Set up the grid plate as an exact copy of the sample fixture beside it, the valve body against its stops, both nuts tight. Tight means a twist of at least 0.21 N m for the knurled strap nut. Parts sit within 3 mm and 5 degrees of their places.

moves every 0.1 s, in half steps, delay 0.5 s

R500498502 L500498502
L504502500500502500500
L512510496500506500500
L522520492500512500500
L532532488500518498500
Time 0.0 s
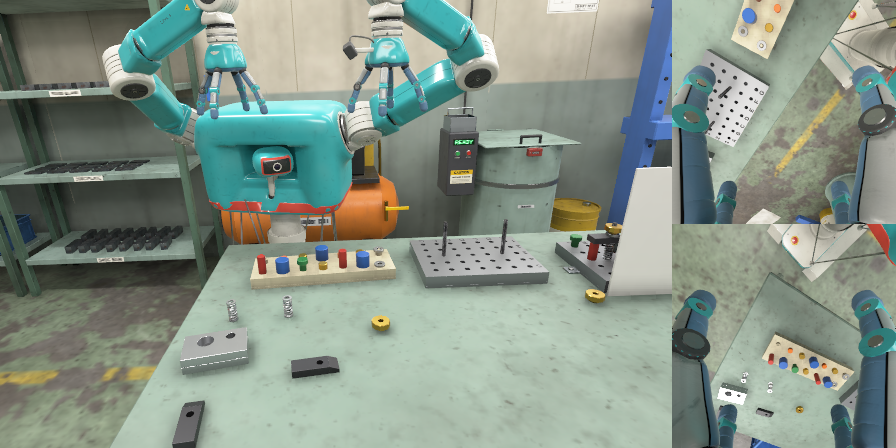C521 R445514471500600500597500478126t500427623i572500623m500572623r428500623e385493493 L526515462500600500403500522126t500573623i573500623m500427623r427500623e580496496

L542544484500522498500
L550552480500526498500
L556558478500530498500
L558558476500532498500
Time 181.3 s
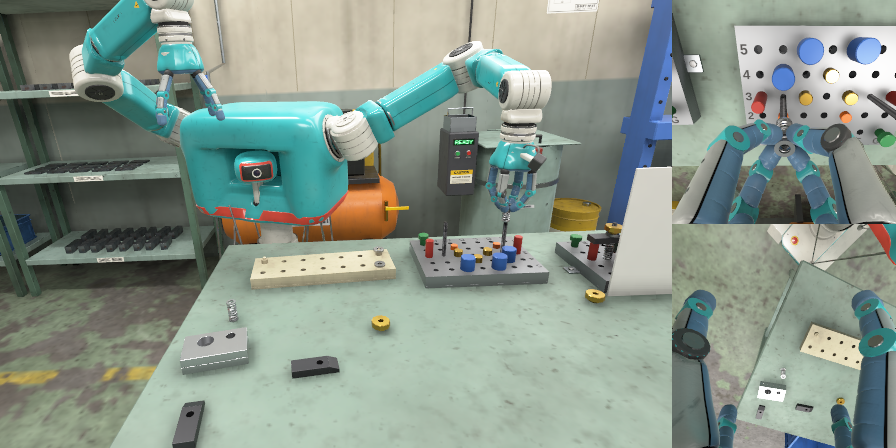C521 R428514454500600500593500464126t500427623i572500623m500572623r428500623e371493484 L583562438499600503430502429009t500512623i511500623m500489623r488500623e580498509

L500512500
L500522500i487501494m499516491r515501492
L500528502i487501493m499516491r515501492
L498532502i487501493m499516491r515501492
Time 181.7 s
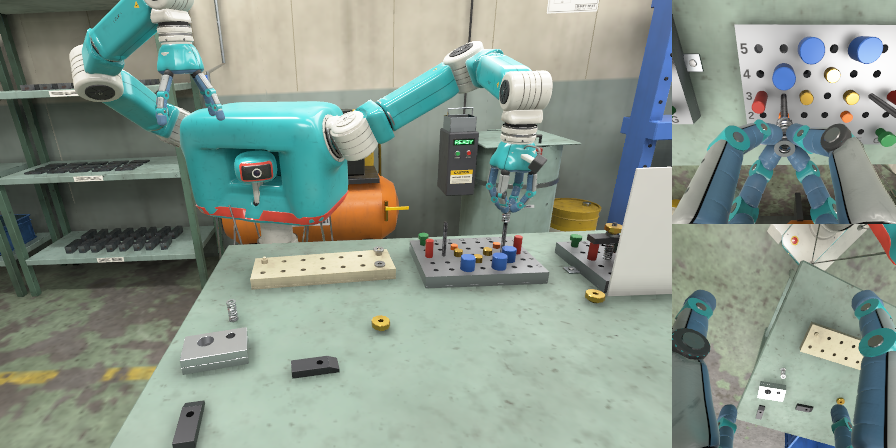C521 R428514454500600500593500464126t500427623i572500623m500572623r428500623e371493484 L583562438499600503430502429009t500512623i511500623m500489623r488500623e580498509

L498534502i487501493m499516491r515501492
L500534502i487501493m499516491r515501492
L500534502i487501493m499516491r515501492
L500528502i487501493m499516491r515501492
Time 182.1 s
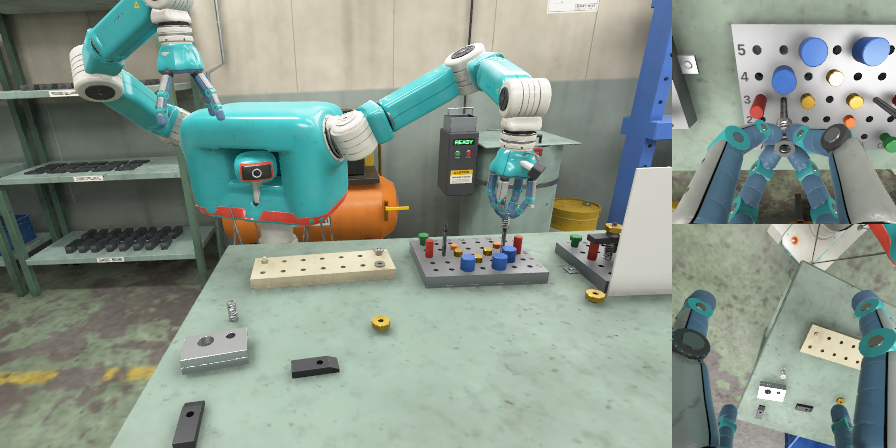C521 R428514454500600500593500464126t500427623i572500623m500572623r428500623e371493484 L583568438499600503430502429009t500512623i511500623m500489623r488500623e581500508

L500520502i487501493m499516491r515501492
L500512502i487501492m499516491r515501492
L500508502i487501492m499516491r515501492
L500506502i487502493m499516491r515502492
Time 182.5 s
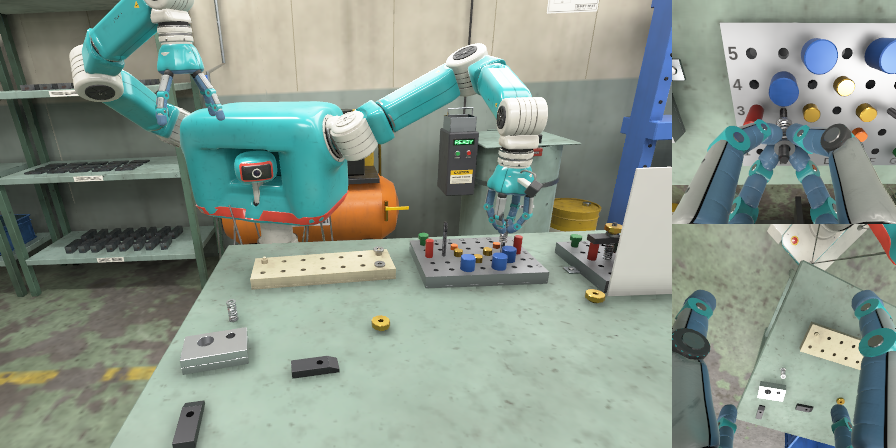C521 R428514454500600500593500464126t500427623i572500623m500572623r428500623e371493484 L583575438499600503430502429009t500512623i511500623m500489623r488500623e581500506

Li487502493m499516491r514502492
Li487502493m499516491r514502492
Li487502493m499516491r514502492
Li487502493m499516491r514502492
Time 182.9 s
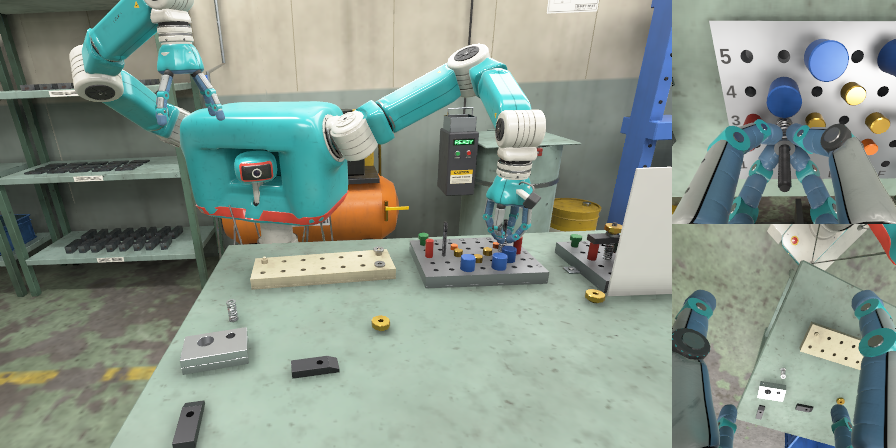C521 R428514454500600500593500464126t500427623i572500623m500572623r428500623e371493484 L583579438499600503430502429009t500512623i511500623m500489623r488500623e581500505

L500498502i487502493m499516491r514502492
L500500502i487502493m499516491r514502492
L500500502i487502493m499516491r514502492
Li487502493m499516491r514502492
Li487502493m499516491r514502492
Li487502493m499516491r514502492
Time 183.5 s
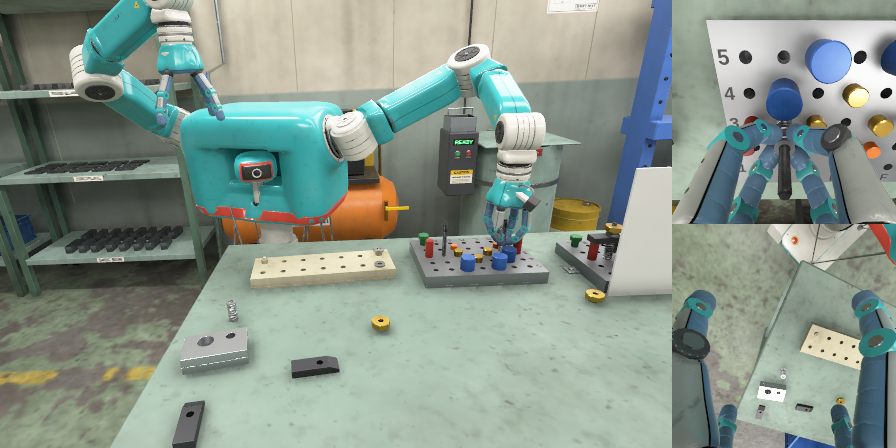C521 R428514454500600500593500464126t500427623i572500623m500572623r428500623e371493484 L583580438499600503430502429009t500512623i511500623m500489623r488500623e581500505

Li487502493m499516491r514502492
Lt500494498i493501497m500508496r507501497
Lt500499500i499500500m500501500r501500500
Lt500502500i501500500m500499500r499500500
L500500502t500503500i503500500m500497500r497500500
Lt500504499i504500499m500496499r496500499
Lt500505500i506500500m500493500r494500500
Lt500504500i505500500
Lm500496500
hold
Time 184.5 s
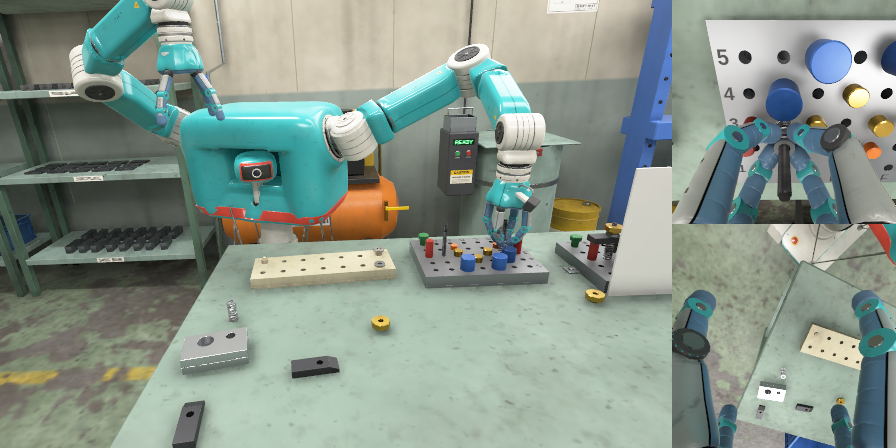C521 R428514454500600500593500464126t500427623i572500623m500572623r428500623e371493484 L583580438499600503430502429013t500514624i513500623m500487624r487500623e581500505

hold
hold
hold
hold
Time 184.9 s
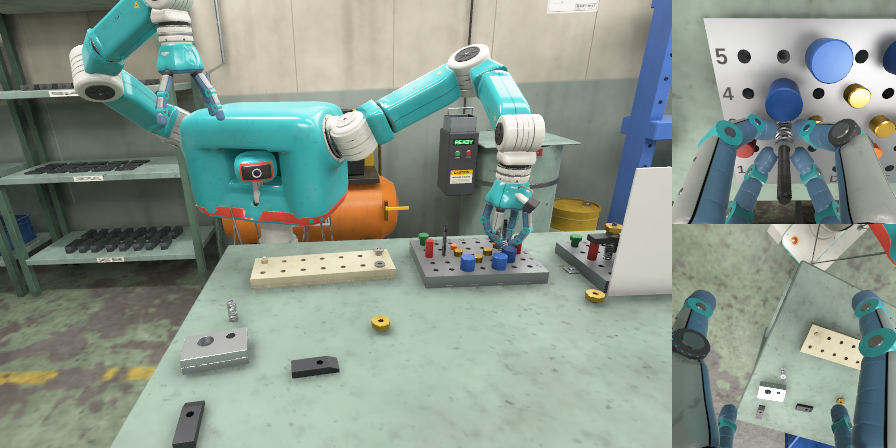C521 R428514454500600500593500464126t500427623i572500623m500572623r428500623e371493484 L583580439499600504430502429024t500519623i519500623m500481623r481500623e581500504

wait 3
L500484500
L500470500
L502452502
L500440502e498500518
L492434500500502500500
L476436494
L444458484500504500500
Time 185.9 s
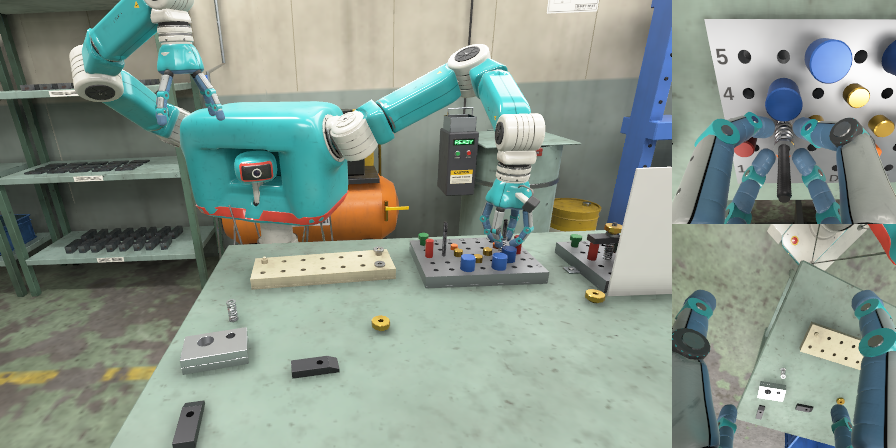C521 R428514454500600500593500464126t500427623i572500623m500572623r428500623e371493484 L583578438499600503430502429025t500519623i519500623m500481623r481500623e581500505

L414486476500508500500
L406502470500510500500
L404504468498508500500
L404502470498508500500
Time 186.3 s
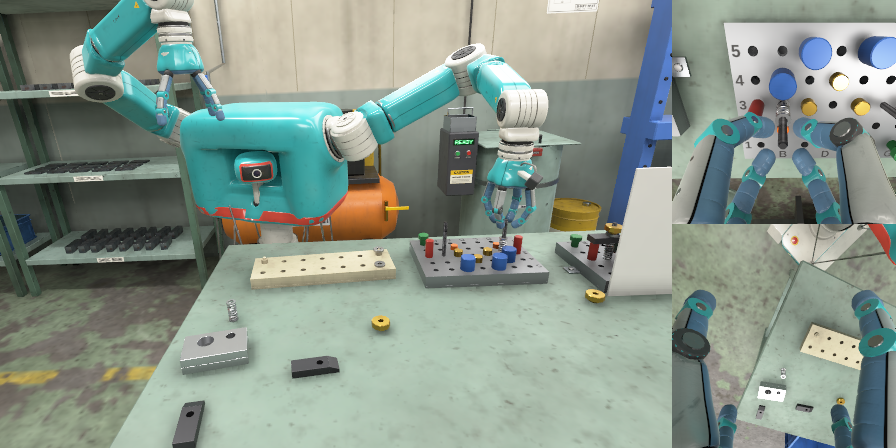C521 R428514454500600500593500464126t500427623i572500623m500572623r428500623e371493484 L582566438499600503429502429025t500519623i519500623m500480623r481500623e580499508

L402502472500508500500
L406500472500508502500
L410500472498508502500
L410500474498510500500
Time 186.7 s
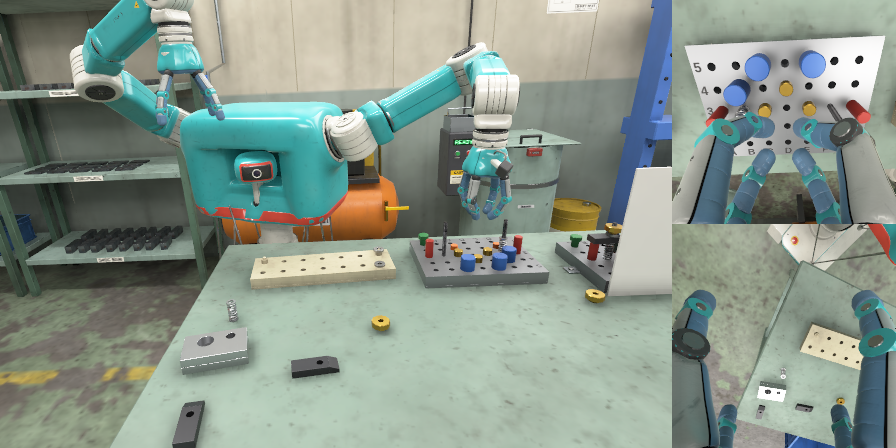C521 R428514454500600500593500464126t500427623i572500623m500572623r428500623e371493484 L564564432500600503425502433025t500519623i519500623m500480623r481500623e581500500

L408500474500510500500
L406500472500508500500
L410502472500508500500
L408502474498508500500e460530414
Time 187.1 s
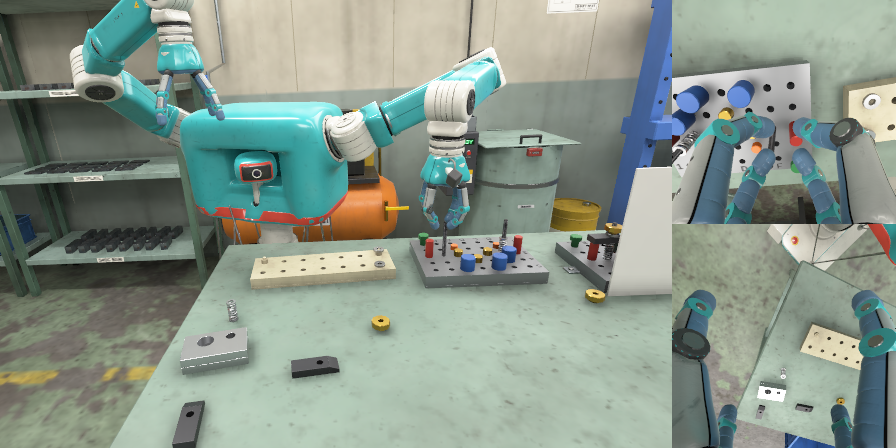C521 R428514454500600500593500464126t500427623i572500623m500572623r428500623e371493484 L541565425500600502421501438025t500519623i519500623m500480623r481500623e581505484

L406500476498508500500
L404498472498508502500
L408502470500508502500
L410502470500508500500
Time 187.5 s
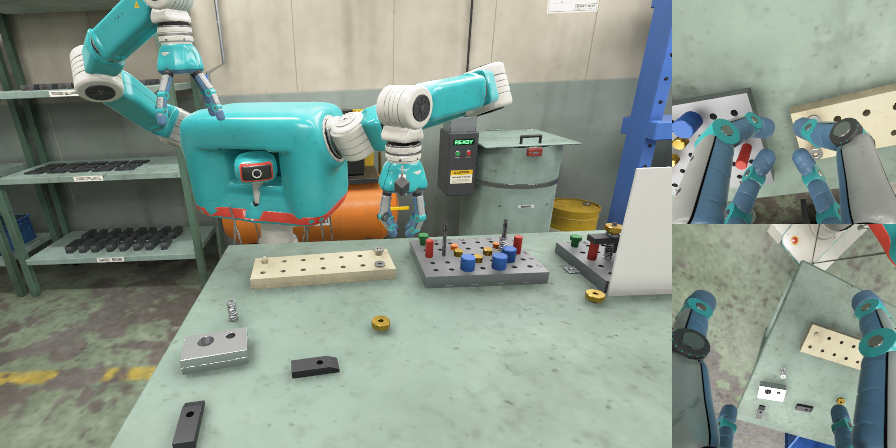C521 R428514454500600500593500464126t500427623i572500623m500572623r428500623e371493484 L521565419500600502417502444025t500519623i519500623m500480623r481500623e576513465

L408502472498508500500
L406500474498508500500
L404498474498510500500
L404500472498510500500
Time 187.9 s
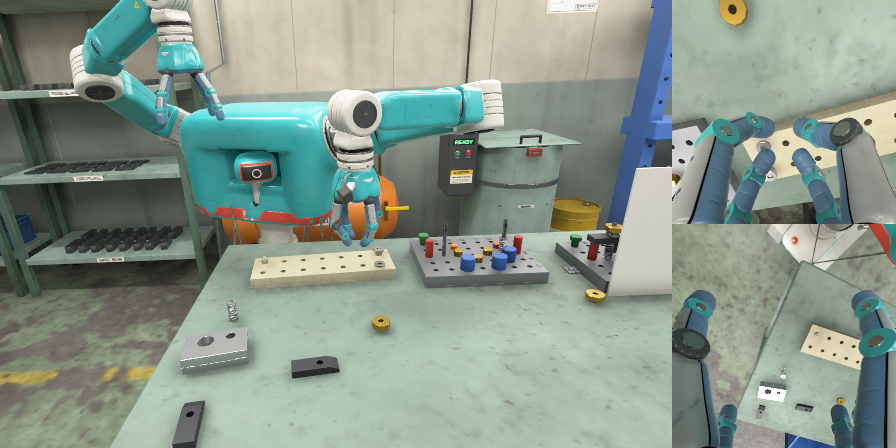C521 R428514454500600500593500464126t500427623i572500623m500572623r428500623e371493484 L500566412500600502414501449025t500519623i519500623m500480623r481500623e563519447

L406502470498508500500
L408502474498508502500
L412504478498508502500
L434514482498506500500
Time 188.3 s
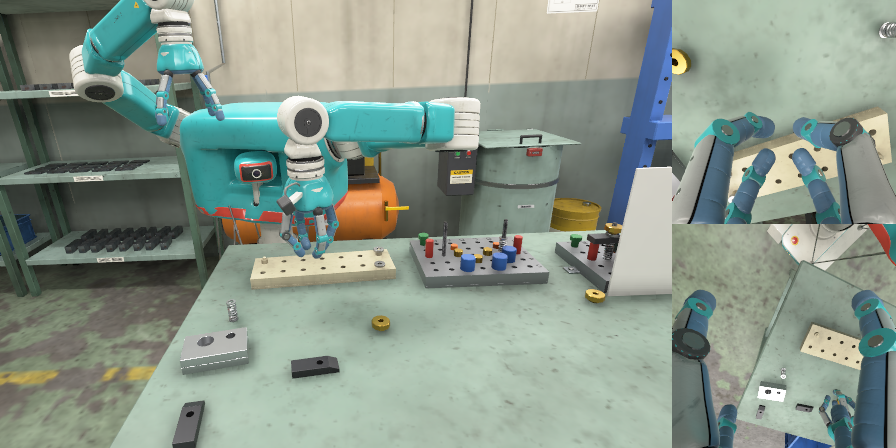C521 R428514454500600500593500464126t500427623i572500623m500572623r428500623e371493484 L482567407500600501411501454025t500519623i519500623m500480623r481500623e545523433

L454522486
L476534494500502500500
L490542500
L498538500
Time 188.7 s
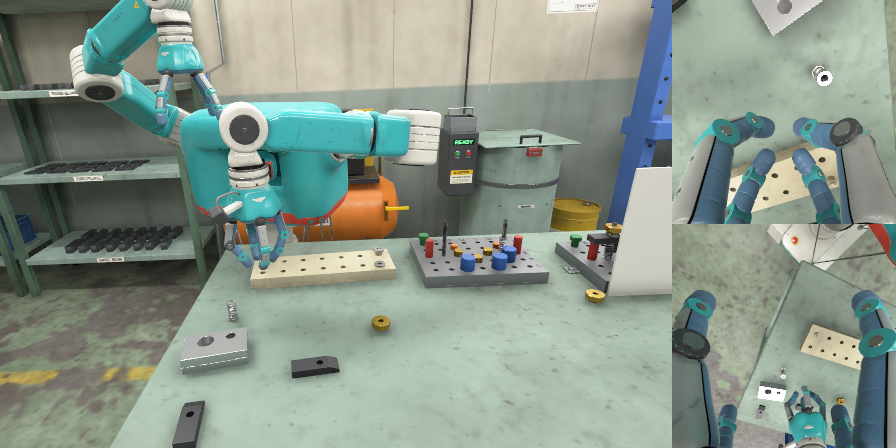C521 R428514454500600500593500464126t500427623i572500623m500572623r428500623e371493484 L459569399500600500408501460025t500519623i519500623m500480623r481500623e526526426

L500528500498500502500
L502514502
hold
hold
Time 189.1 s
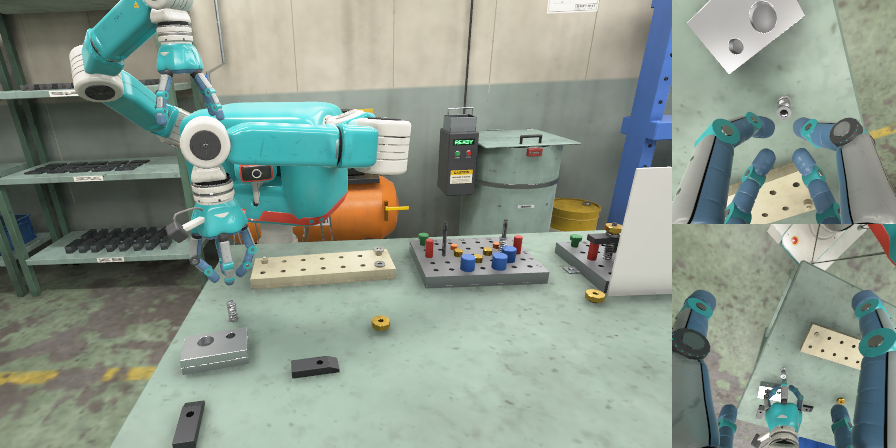C521 R428514454500600500593500464126t500427623i572500623m500572623r428500623e371493484 L453576397501600501407501462025t500519623i519500623m500480623r481500623e519529425

hold
L502504500
L502512498
L502516498
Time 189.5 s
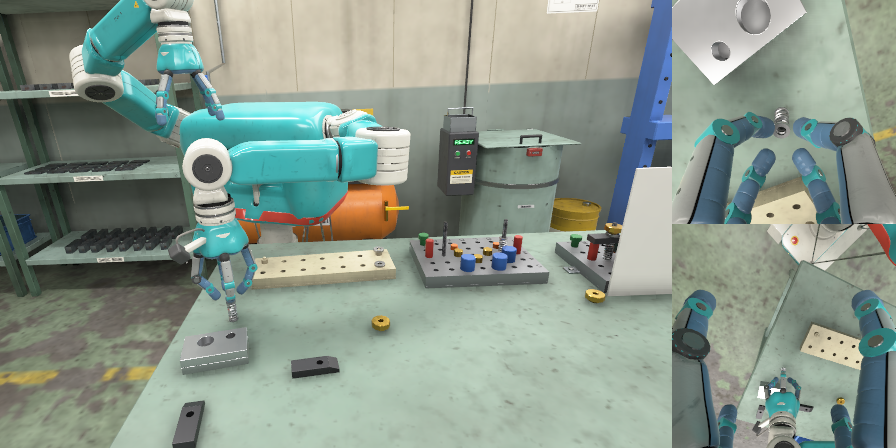C521 R428514454500600500593500464126t500427623i572500623m500572623r428500623e371493484 L453580397500600500407500462025t500519623i519500623m500480623r481500623e520531425

L502514500
L502514500
L502512502
hold
